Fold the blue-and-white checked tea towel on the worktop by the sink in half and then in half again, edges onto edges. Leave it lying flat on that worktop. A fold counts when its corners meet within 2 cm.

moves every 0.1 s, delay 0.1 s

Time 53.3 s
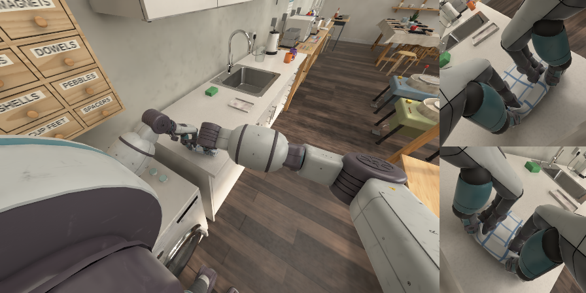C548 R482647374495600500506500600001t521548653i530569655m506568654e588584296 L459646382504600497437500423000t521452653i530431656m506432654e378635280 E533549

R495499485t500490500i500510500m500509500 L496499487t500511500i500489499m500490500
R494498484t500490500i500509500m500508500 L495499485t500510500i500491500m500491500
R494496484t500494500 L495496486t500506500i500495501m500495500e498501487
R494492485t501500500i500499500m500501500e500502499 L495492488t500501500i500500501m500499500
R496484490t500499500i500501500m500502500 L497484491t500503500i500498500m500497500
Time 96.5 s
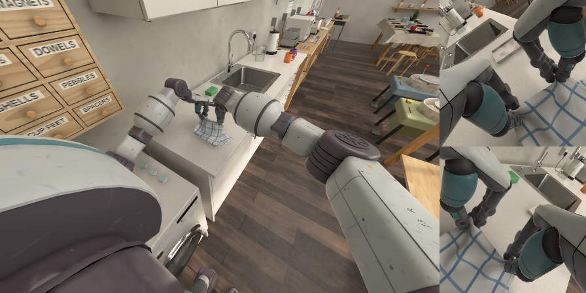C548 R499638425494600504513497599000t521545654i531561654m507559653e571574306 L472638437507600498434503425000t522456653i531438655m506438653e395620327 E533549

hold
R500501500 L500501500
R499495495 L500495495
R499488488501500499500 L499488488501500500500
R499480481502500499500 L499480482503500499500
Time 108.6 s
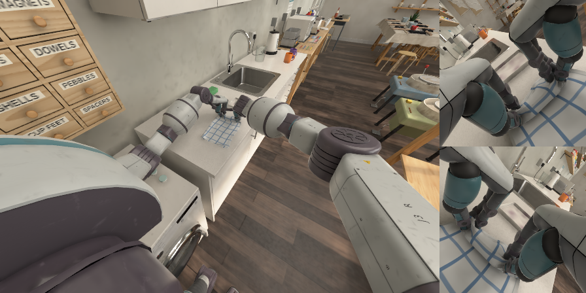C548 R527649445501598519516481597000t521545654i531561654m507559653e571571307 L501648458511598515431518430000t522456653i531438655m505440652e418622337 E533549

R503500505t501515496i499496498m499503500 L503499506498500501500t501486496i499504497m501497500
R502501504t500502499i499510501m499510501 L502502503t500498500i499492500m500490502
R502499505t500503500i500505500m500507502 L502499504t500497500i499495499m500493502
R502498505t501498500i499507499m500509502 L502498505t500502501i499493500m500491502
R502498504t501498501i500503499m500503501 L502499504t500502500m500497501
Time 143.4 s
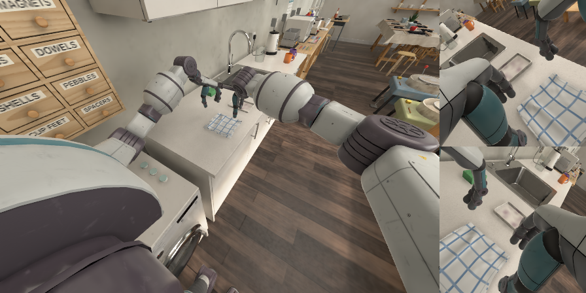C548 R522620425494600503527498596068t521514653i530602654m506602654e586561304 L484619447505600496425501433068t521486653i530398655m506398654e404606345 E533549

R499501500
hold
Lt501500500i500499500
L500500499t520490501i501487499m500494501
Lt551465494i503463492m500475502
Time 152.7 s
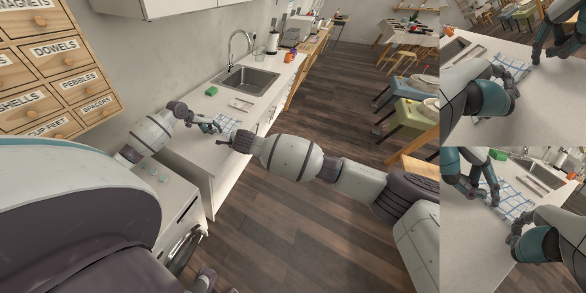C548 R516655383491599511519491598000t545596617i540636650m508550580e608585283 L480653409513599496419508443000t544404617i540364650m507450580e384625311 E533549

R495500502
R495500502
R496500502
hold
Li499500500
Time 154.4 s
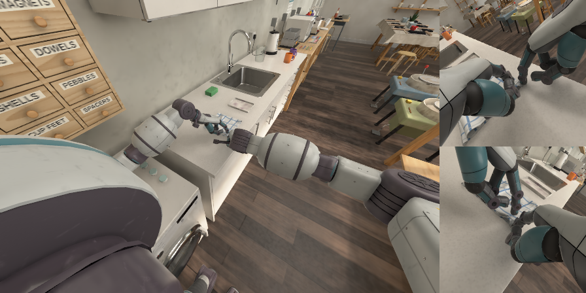C548 R514655384491599511519491598000t545596617i540636650m508550580e606585284 L490648403513599496418508443000t544404617i540364649m507450580e387626312 E533549

L498509501
L497509502
L497508502
L497507502
L498505501
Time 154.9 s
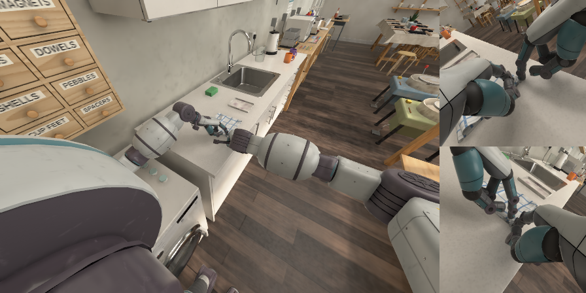C548 R514655384491599511519491598000t545596617i540636650m508550580e606585284 L489652403513599496418508443000t544404617i540364649m507450580e387628311 E533549

L498503501
hold
L500501500
hold
Li499501500
hold
L500500500
L500497500i499500501
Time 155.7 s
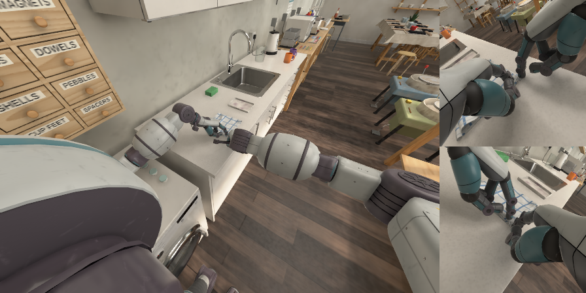C548 R514655384491599511519491598000t545596617i540636650m508550580e606585284 L488653404513599496418508443000t544404617i540364649m507450580e387628310 E533549

L500495500
L501493498i500501501
L503494496
L504498496i501500500
L503502497
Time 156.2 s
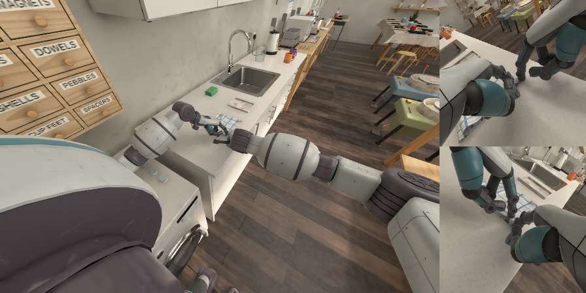C548 R514655384491599511519491598000t545596617i540636650m508550580e606585284 L489650403513599496419508443000t544404617i540364650m507450580e387627310 E533549

L501505499
L500505500
L499505501
L499504501
hold
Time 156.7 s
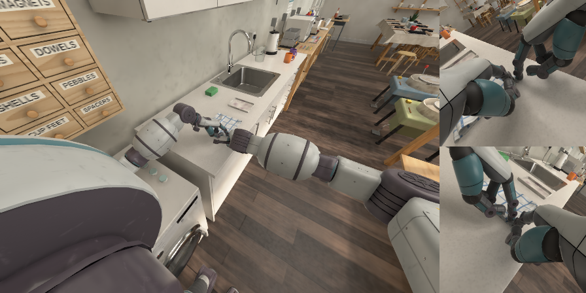C548 R514655384491599511519491598000t545596617i540636650m508550580e606585284 L490652402513599496418508443000t544404617i540364650m507450580e387628310 E533549

hold
L499501500i500500499
hold
hold
R502499500 Li499501500
R504498499
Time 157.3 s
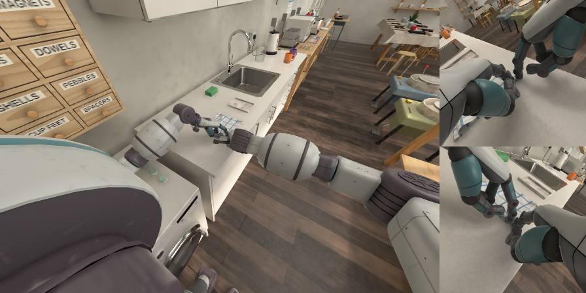C548 R514655384491599511519491598000t545596617i540636650m508550580e606585284 L489653402513599496418508443000t544404617i541363649m507450580e387628309 E533549

R506495498 L500498500i499501501
R506492498 L500495501
R507489500 L497490503
R508488501 L492486507
R507490501 L484484512
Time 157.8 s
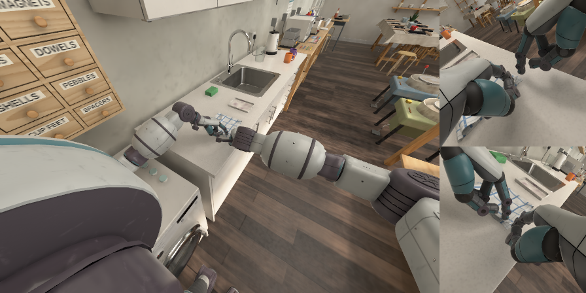C548 R517652384491599511519491598000t545596617i540636650m508550580e608583283 L488650403513599496419508443000t544404617i540364650m507450580e387627310 E533549

R504493501 L479486515i501500500
L480490513
L485494509
R500500500 L492498505
hold
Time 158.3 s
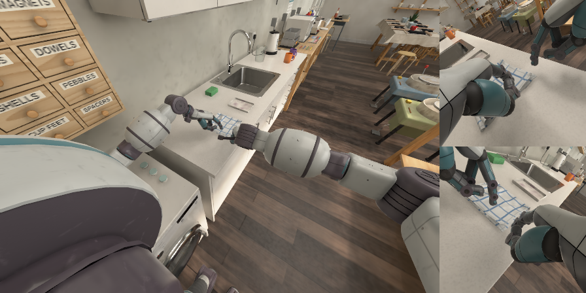C548 R519649384491599511519491598000t545596617i540636650m508550580e610581283 L480645409513599496418508443000t544404617i540364650m507450580e383622313 E533549

hold
hold
R498504499 L500507500
R497509499 L500514500
R495513498 L500518500e504508494
R495511499 L500515500e504507494
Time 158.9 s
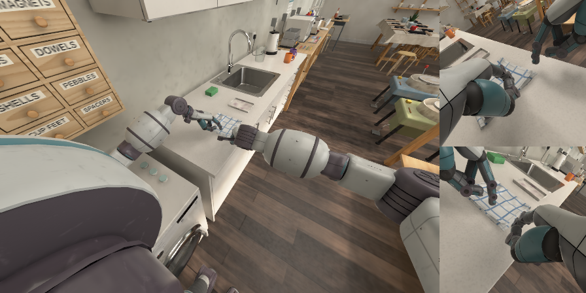C548 R518651384491599511519491598000t545596617i540636650m508550580e610582283 L480647409513599496418508443000t544404617i540364650m507450580e383623313 E533549

R496509499 L500511500e503505495
R498506499 L500508500
R499505499 L500505500
L500504499
R498501501 L500501500
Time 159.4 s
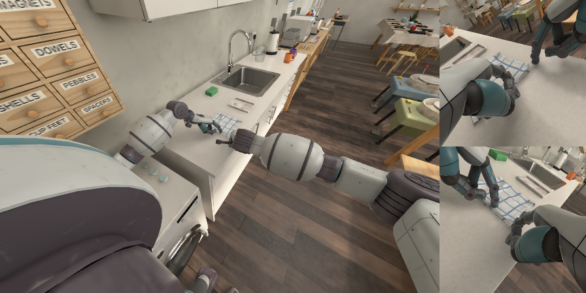C548 R517655383491599511519491598000t545596617i540636650m508550580e608585283 L480653409513599496419508443000t544404617i541364650m507450580e385625311 E533549

R497500502 Li499500500
R495500502
R496500503
R496501502
R497500502 L500500500
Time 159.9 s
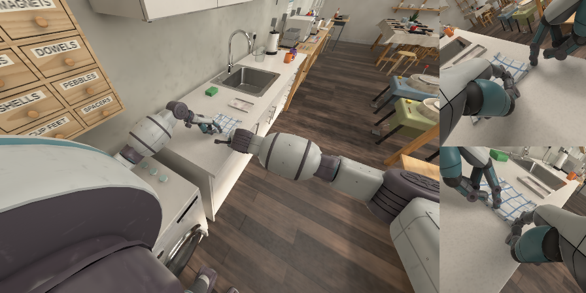C548 R515655384491599511519491598000t545596617i540636650m508550580e607585284 L480653409513599496418509443000t544404617i540363649m507450580e384625310 E533549

L501496500i500501500
R499500501 L503491498
L510488494
L518488489
L523492485
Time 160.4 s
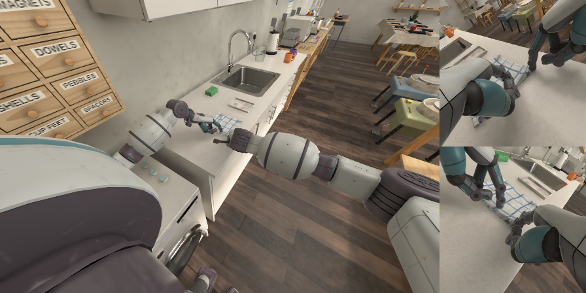C548 R514655385491599511519491598000t545596617i540636650m508550580e606585284 L481650408513599496418508443000t544404617i540365650m507450580e384625311 E533549

L523497485
L516503490
L508506495
L502508498
L500509500
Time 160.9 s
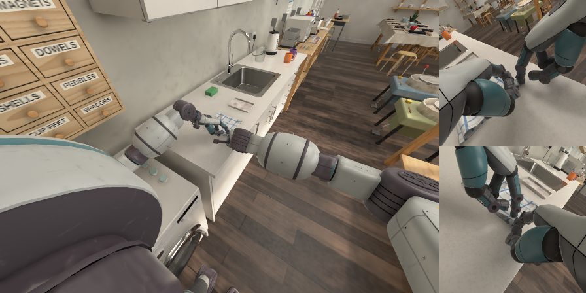C548 R514655385491599511519491598000t545596617i540636650m508550580e606585285 L490649403513599496418508443000t544404617i540364649m507450580e387627311 E533549

L499508501
L499507501
L499505500
L499503500
hold
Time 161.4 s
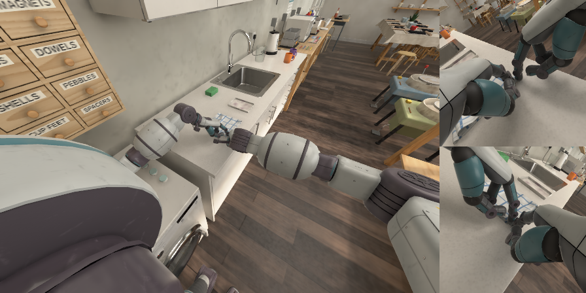C548 R514655385491599511519491598000t545596617i540636650m508550580e606585285 L490653403513599496418508443000t544404617i540364649m507450580e388628310 E533549

hold
hold
R500499500 Li500500501
R499497500
L500497500
L498493502
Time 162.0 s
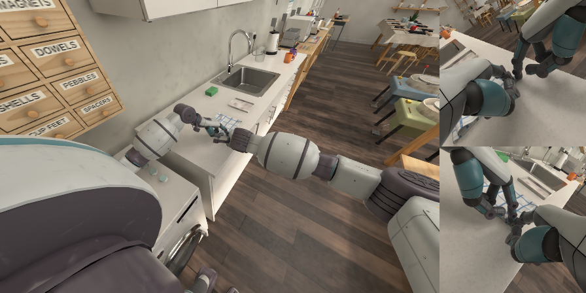C548 R514655385491599511519491598000t545596617i540636650m508550580e606585285 L490653403513599496418509443000t544404617i540363650m507450580e387628310 E533549

L490492507
L482495511
R500500501 L479501513i500500499
L480505513e496498500
L487506509
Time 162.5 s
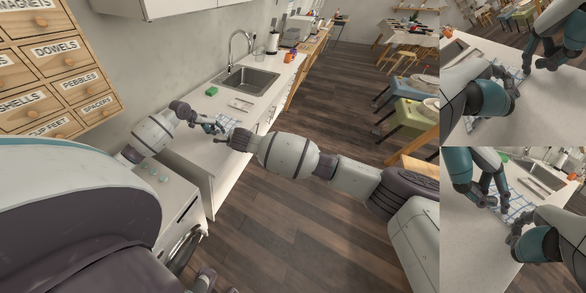C548 R514655385491599511519491598000t545596617i540636650m508550580e606584285 L483651407513599496418508443000t544404617i540364650m507450580e385625311 E533549

L496506503
R501499500 L500503501
L500502500
R499501500 L500502500
R497501501
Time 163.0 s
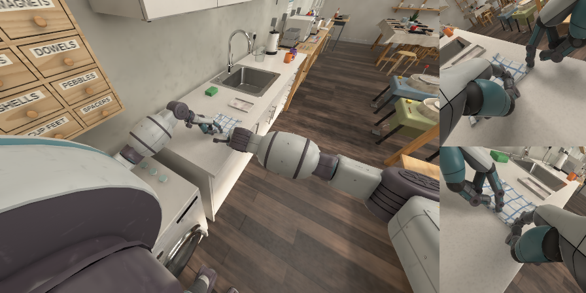C548 R514654385491599511519491598000t545596617i540636650m508550580e606584285 L481653408513599496418508443000t544404617i540364649m507450580e384625310 E533549

R496500502 L500501500i500500501
R497500502
Li500501501
hold
R500500500
hold
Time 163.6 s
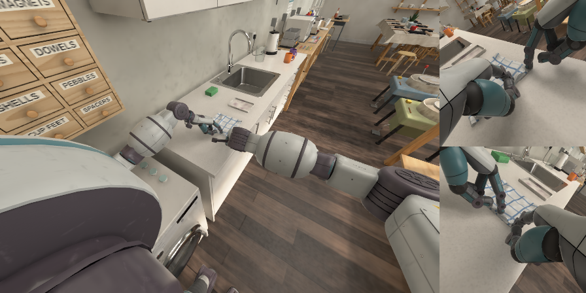C548 R512654385491599511519491598000t545596617i540636650m508550580e605584286 L481653408513599496419509443000t544404617i540363650m507450580e384626310 E533549

Li500502500
R502498499 L500498500
R504495498 L500495500i499502500
R504490499 L499490501
R502488502 L498486502
R497489507 L497484502i500499500
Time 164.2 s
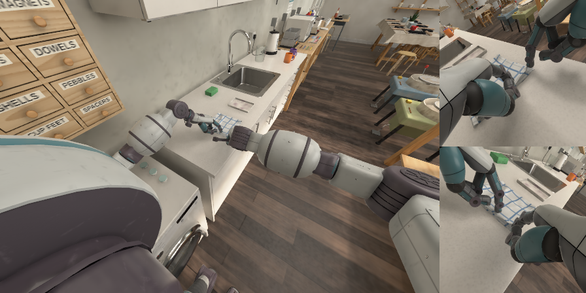C548 R514652385491599511519491598000t545596617i540636650m508550580e606583285 L480650408513599496418508443000t544404617i540365650m507450580e384625311 E533549

R493494510 L497487502
R494502507 L498491501
R498508502e496507500 L499495501
R501510498e498509497
R501508497 L500499500
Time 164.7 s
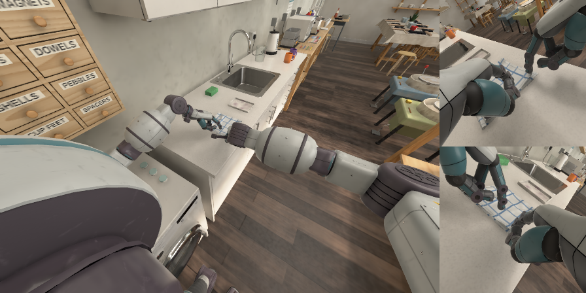C548 R512652387491599510519491598000t545596617i540636650m508550580e604583287 L480645409513599496418508443000t544404617i540364650m507450580e383623313 E533549

R501506498
R500506498
R500504500
R500503500
hold
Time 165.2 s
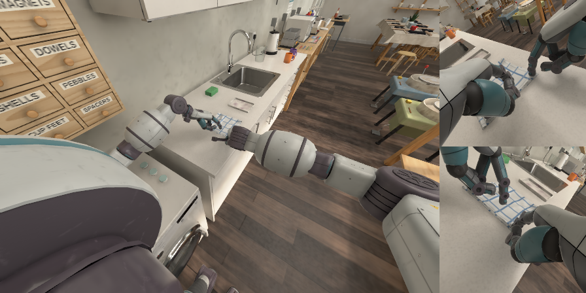C548 R512654387491599511519491598000t545596617i540636650m508550580e604585286 L480645409513599496418508443000t544404617i540364650m507450580e383623313 E533549

hold
hold
R500498500 L500505500
R501495500 L500511500
R505493497 L500515500
R509495493 L499514501
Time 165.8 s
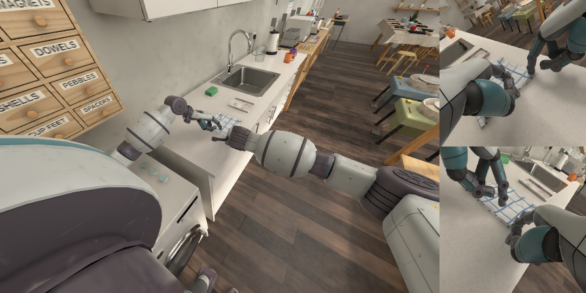C548 R512654387491599511519491598000t545596617i540636650m508550580e604585286 L480647409513599496418508443000t544404617i540364650m507450580e383623312 E533549

R511499490 L499511500
R510504491 L500508500
R506506494 L501505500
R503508498 L500503500
R501506500 L500502500
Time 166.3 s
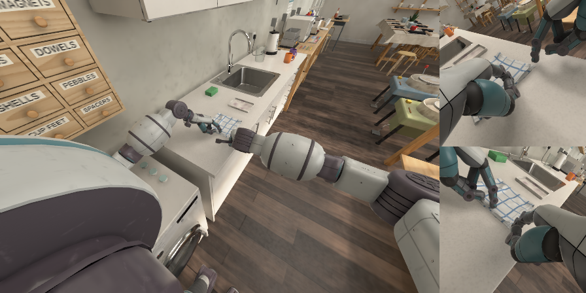C548 R517654383491599511519491598000t545596617i540636650m508550580e608584283 L479652409513599496418508443000t544404617i540364650m507450580e384625311 E533549

R500504500
R498501501 Li501500500
R496501502
R495501503
R495501503
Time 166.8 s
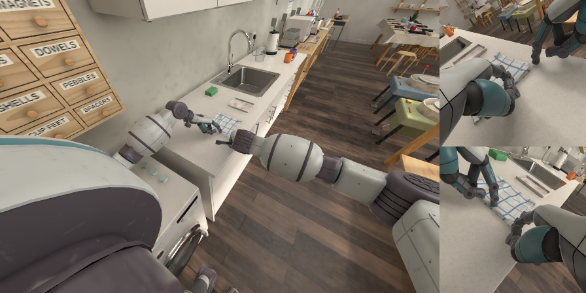C548 R516655384491599511519491598000t545596617i540636650m508550580e608585283 L479653409513599496418508443000t544404617i540364650m507450580e384625311 E533549

R494500503 Li500499500
R494500503
R495500503
R496501502
Li500501500
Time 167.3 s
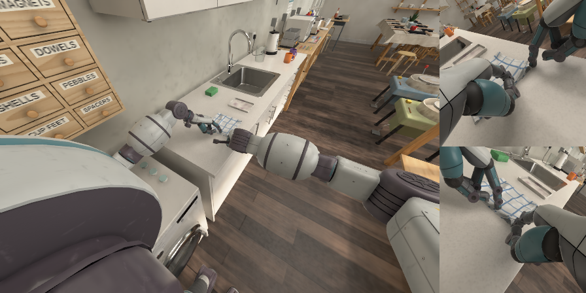C548 R514655385491599511519491598000t545596617i540636650m508550580e605585285 L479653409513599496418508443000t544404617i541363650m507450580e384625311 E533549

R499501501
Li499501500
hold
R500500500 L500499500
Ri501500500 L501495500
L503489499
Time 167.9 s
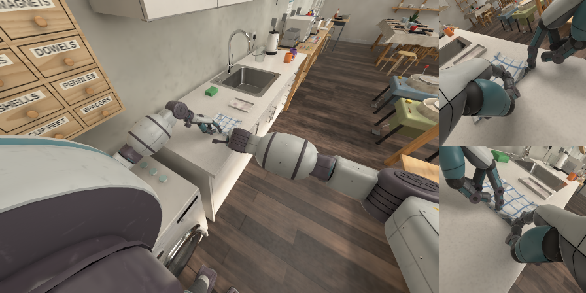C548 R513655385491599511519491598000t545596617i540636649m508550580e605586285 L479652409513599496418508443000t544404617i540364649m507450580e384625311 E533549

L509484494
L516483489
L522488486
L522495486
L515504490e508508497
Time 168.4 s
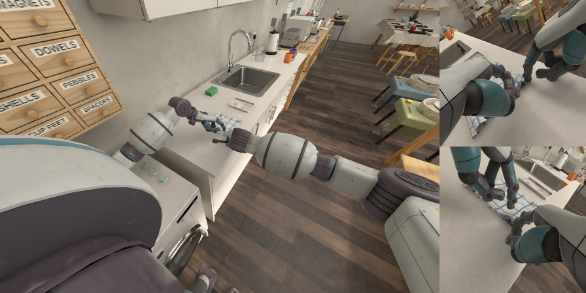C548 R513655385491599511519491598000t545596617i541636649m508550580e605585285 L486646405513599496419508443000t544404617i540364649m507450580e385624313 E533549

L506509496
L500511499
Ri500499501 L499511501
L499511501
Ri499499501 L499509501
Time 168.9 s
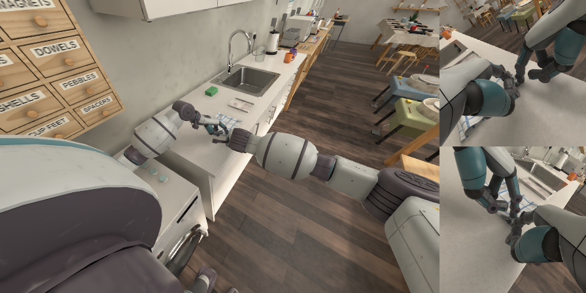C548 R513655385491599511519491598000t545596617i541636650m508550580e605585285 L489650403513599496418508443000t544404617i540364649m507450580e387627311 E533549

Ri499500500 L499507500
Ri499501499 L499505500
hold
Ri500500499 Li501500500
Ri500499500
hold
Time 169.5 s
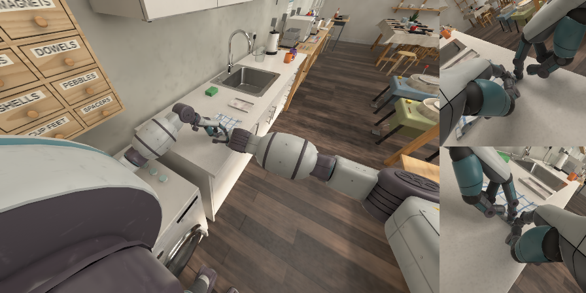C548 R513656385491599511519491598000t545596617i540637649m508550580e605585285 L488653403513599496419508443000t544404617i540363649m507450580e387628310 E533549

R501500500i500499501
R504500498
R508499496 Li500501501
R510500495
R509500495
R505500497
